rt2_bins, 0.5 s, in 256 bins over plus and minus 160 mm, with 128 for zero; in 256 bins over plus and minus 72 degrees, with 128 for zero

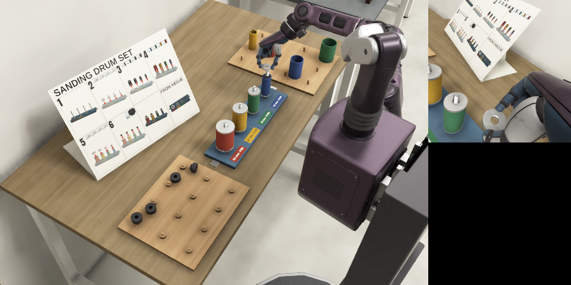R 503 -346 151, -17 34 -92, 86 50 3, 15, tips 12 20 104, 12 58 105, 5 37 53, -9 35 47, -18 35 43. Base. Camera -157 657 1107, 44 -50 -74, -75 -66 0

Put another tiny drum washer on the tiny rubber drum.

0 130 119 120 128 128 128 255 128 128 128 128 128 128 128 128 128 128 128 128 128 128 128 128 128 128
